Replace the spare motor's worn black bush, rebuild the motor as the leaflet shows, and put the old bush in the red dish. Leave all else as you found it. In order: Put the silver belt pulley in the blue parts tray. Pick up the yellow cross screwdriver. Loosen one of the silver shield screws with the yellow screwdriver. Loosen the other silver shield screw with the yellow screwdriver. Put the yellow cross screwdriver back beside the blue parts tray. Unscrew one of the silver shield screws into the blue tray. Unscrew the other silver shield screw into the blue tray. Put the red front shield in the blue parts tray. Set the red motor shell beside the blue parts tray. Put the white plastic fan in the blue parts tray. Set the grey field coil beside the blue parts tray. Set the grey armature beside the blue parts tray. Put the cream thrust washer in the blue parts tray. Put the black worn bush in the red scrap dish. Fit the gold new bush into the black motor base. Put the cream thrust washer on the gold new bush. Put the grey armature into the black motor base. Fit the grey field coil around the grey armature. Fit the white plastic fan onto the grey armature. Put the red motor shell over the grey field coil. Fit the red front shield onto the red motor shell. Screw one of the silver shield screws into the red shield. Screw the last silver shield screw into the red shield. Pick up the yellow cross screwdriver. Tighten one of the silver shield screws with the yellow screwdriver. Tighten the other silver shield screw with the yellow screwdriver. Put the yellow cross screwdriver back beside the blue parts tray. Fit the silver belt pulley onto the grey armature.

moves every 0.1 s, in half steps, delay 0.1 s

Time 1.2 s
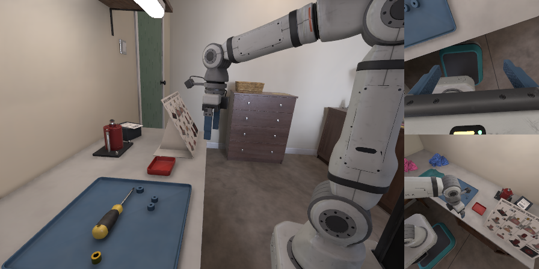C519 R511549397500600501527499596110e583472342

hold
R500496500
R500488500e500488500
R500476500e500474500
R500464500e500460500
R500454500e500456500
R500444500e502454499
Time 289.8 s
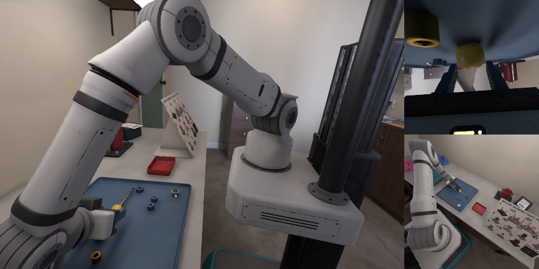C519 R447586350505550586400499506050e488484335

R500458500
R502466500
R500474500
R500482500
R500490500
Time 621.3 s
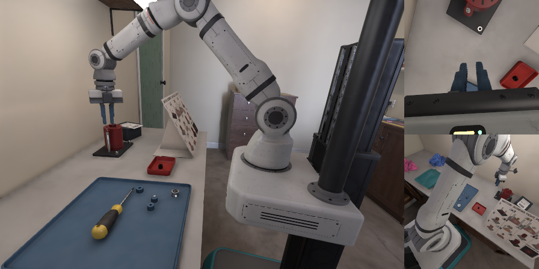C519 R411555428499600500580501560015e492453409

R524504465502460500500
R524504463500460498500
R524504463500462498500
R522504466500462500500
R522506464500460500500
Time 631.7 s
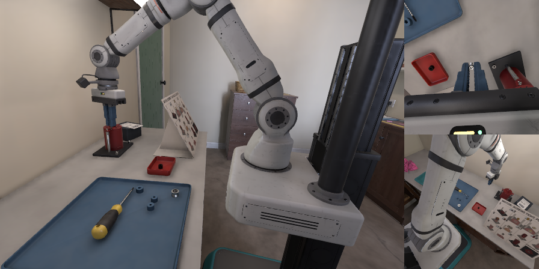C519 R416552422499600499408499539008e496449406

R471494590500516500500
R471494590500516502500
R469492591500514502500
R469494593500514500500
R470494595500516500500
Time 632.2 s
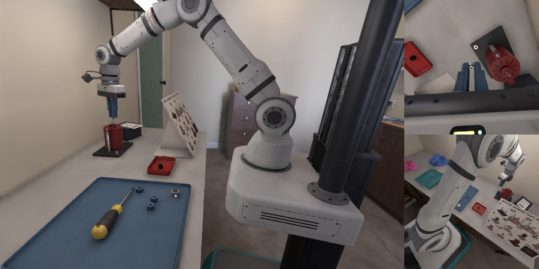C519 R409550445499600500414499551008e490457418

R471494592502516500500
R473492588502514500500
R477494577500512500500
R481496566500510502500
R485500551500510502500
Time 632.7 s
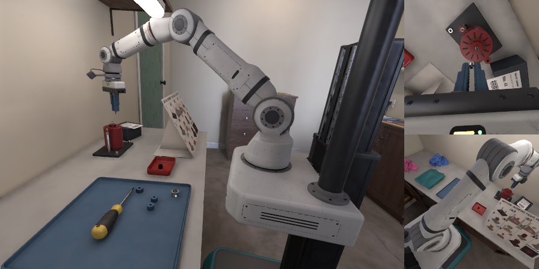C519 R402549467499600500421500561008e483469429

R487506541500508500500
R491516530500506500500
R493522519
R495524509
R496528503
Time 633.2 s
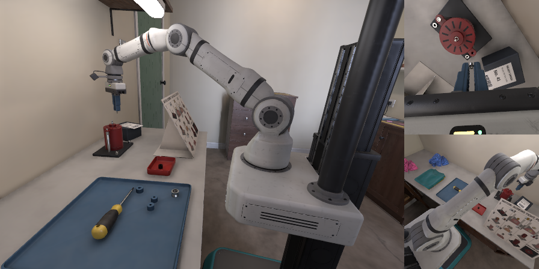C519 R399552475499600500424499565008e480476433

R498530500
R500526498
R500526498
R500528498
R500528500
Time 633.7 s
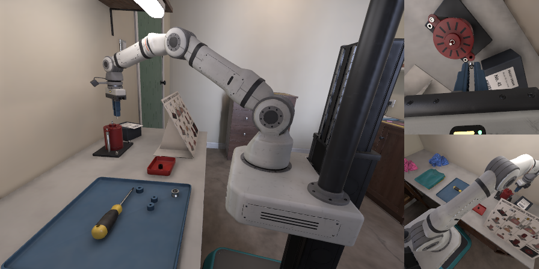C519 R399559475499600500424499565008e479478433

R500522500
R500512500
hold
hold
hold
hold
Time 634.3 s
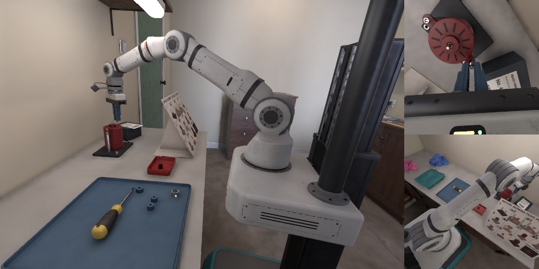C519 R399563475499600500424499565008e479479434

hold
R502500500
R502502500
R502504498
R502506498
R502506498
R502504500
R502504502
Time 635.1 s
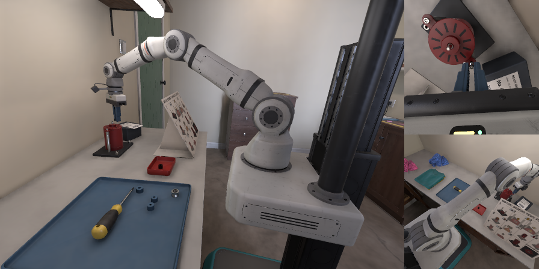C519 R399564475499600500424499565008e479479434

hold
R500504500
R500504500
R500504498
R500504500
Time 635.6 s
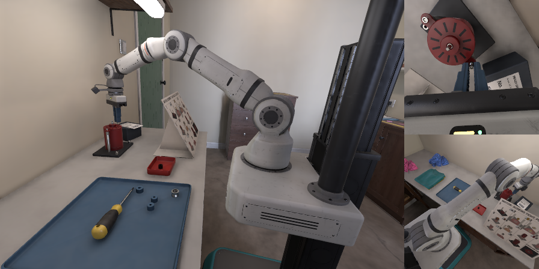C519 R399565475499600500424499565008e479479434

hold
R500502500
R500504498
R500504498
R500504498
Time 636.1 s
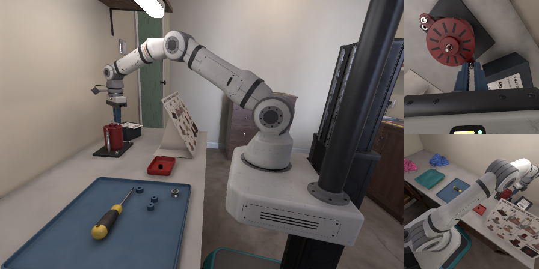C519 R399566475499600500424499565008e478480434

R500498500
hold
hold
R502500500
hold
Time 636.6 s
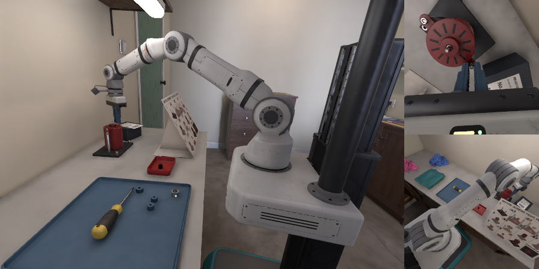C519 R399566475499600500424499565008e478480434

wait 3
R500500500
R500502500
hold
R500504500
R500504500
hold
R502502500
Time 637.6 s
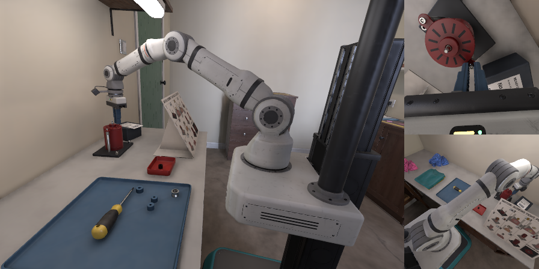C519 R399567475498600500424499565008e478480434

R500502498
R500504498
R500500500
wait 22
R500500498500506500500
R500500498500518500500
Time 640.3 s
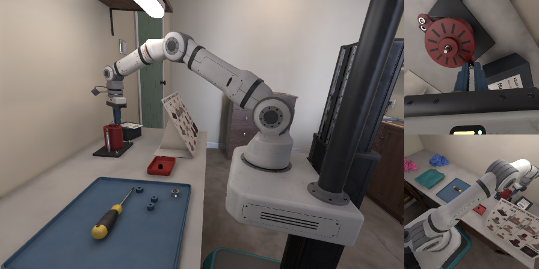C519 R399567475499600500425499566008e478480434

R500500498500528500500
R500500500500532500500
R500500500500534500500
R500500500500534500500
R500500500500532500500
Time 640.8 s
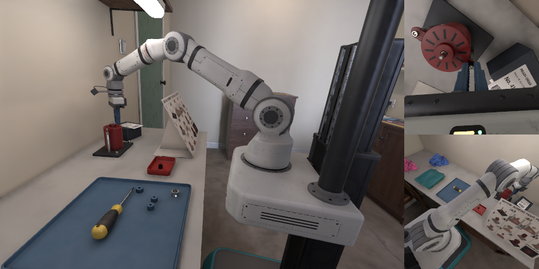C519 R399567475499600501445499584008e478480434

R500500500500532500500
R500500500498534500500
R500500500498534500500
R500500500500532500500
R500500500500532500500
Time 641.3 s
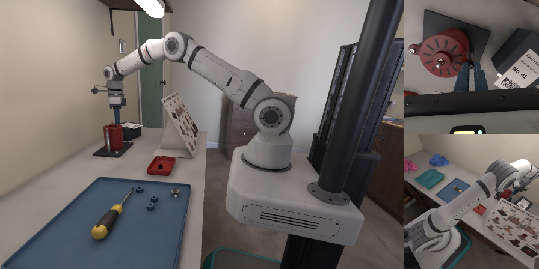C519 R399567474499600500472499596008e478480434

R500500500500532500500
R500500500500532500500
R500500500500532500500
R500500500500534500500
R500500500500534500500
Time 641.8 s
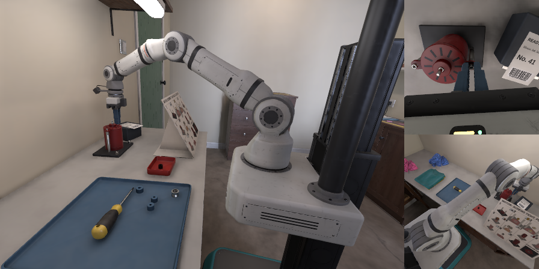C519 R399567474499600500500500600008e478480434

R500500500500532500500
R500500500500526500500
R500500500500514500500
hold
hold
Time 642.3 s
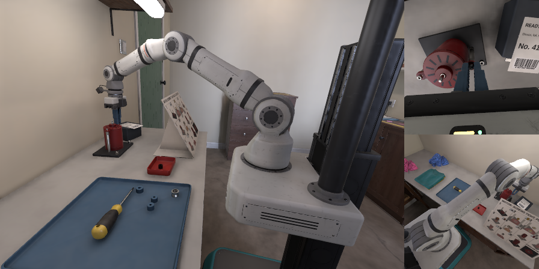C519 R399567474499600501518500598008e478480434

R500500500500514500500
R500500500500544500500
R500500500500568500500
R498500500500580500500
R498500500498580500500
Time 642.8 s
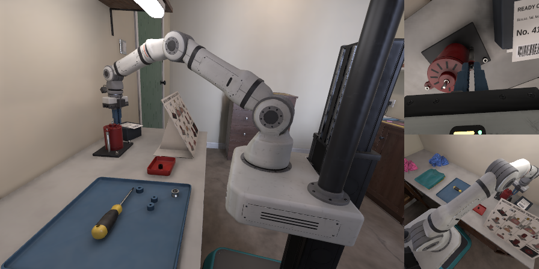C519 R399567473500600501555499583008e478480434

R498500500498580500500
R500500500500580500500
R500500500500580500500
R500500500500580500500
R500500500500580500500
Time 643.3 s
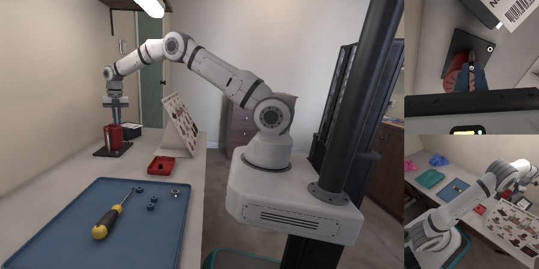C519 R399567473500600500596500528008e478480434

R500500500500580500500
R500500500500580500500
R500500500500580500500
R500500500500580500500
R500500500500580500500
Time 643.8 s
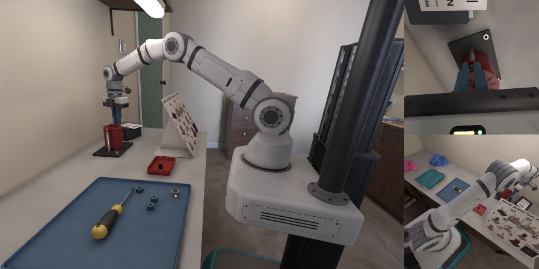C519 R398567473500600500591500459008e478480434

R500500500500580500500
R500500500500580500500
R500500500498582500500
R500500500498582500500
R500500500500580500500
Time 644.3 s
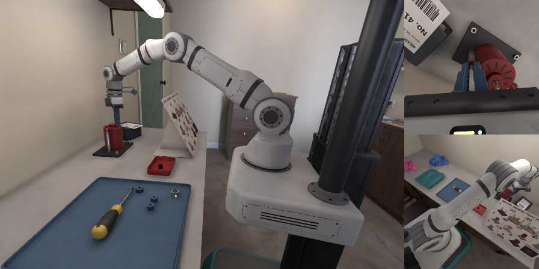C519 R397567473500600499542499409008e478481434

R500500500500580500500
R500500500500566500500
R500500500500536500500
hold
hold
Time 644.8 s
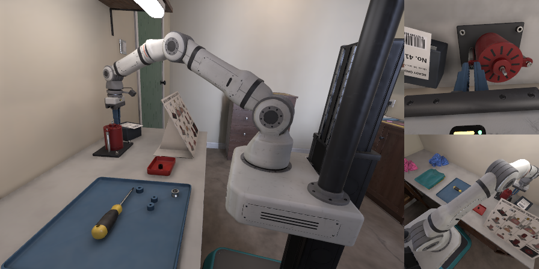C519 R397567474500600499499499400008e478481434

R500500500500500500507
hold
hold
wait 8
R500498500500490500500
R502498500500468500500
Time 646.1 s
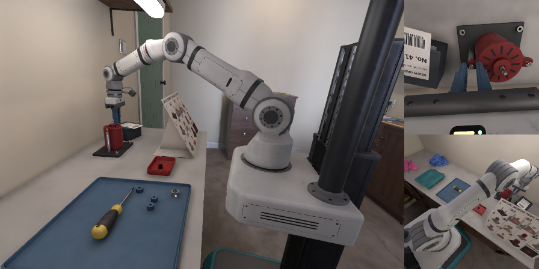C519 R397567474500600499499499400015e478481434

R502500500500448500500
R502500500500440500500
R500500500500440500500
R500500500500442500500
R500500500500442500500
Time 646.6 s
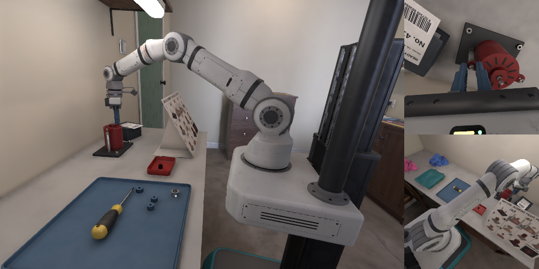C519 R397567473500600499544499410015e478481434

R502500500500440500500
R502498500500440500500
R500498500500440502500
R500498500500442502500
R500500500500442500500
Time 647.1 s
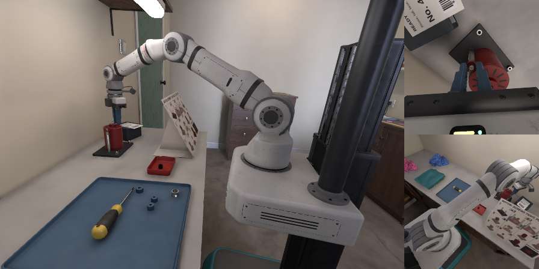C519 R398567473500600499583500444015e478480434

R500500500502440500500
R500500500502440500500
R502500500500440500500
R502498500500442500500
R500500502500442500500
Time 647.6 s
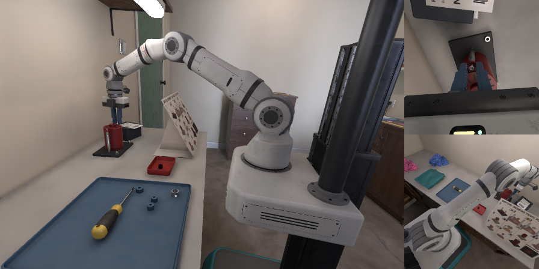C519 R398567473500600500600500493015e478480434

R500498500500440500500
R500500500500440500500
R500500500500440500500
R500500498500442500500
R502500498500442500500
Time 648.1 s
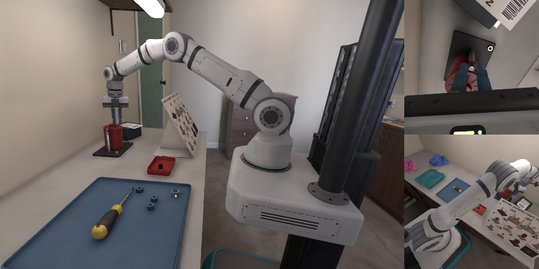C519 R399567473500600500590500544015e478481434

R502500500502440500500
R502498500502440500500
R500498500500440500500
R500498500500442500500
R500500502500442500500
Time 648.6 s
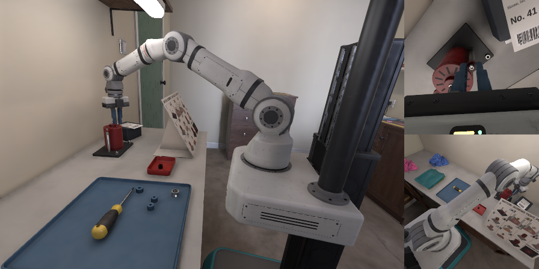C519 R399567473500600500555500583015e478480434

R500500500500440500500
R500500500500440500500
R500500500500442500500
R500500500500452500500
R500500500500474500500
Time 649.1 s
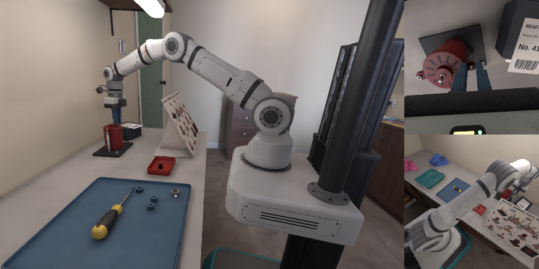C519 R399567474499600500507500600015e478481434

hold
hold
R500498500500500500500
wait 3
R502500500500500500495
hold
hold
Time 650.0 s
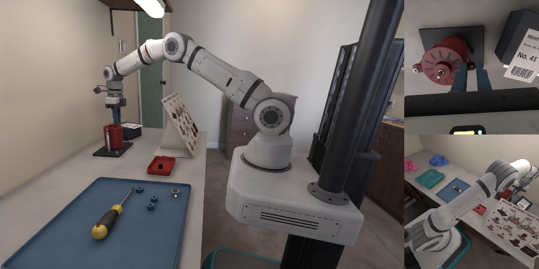C519 R399567474500600500500500600013e478481434

R500500500500500500497
hold
hold
hold
R500500500500500502497
hold
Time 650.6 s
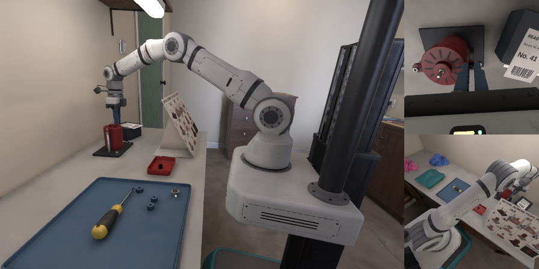C519 R399567474499600500500500600008e478480434

R500500500500500500500
hold
hold
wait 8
R500500500500510500500
R500500500500534500500
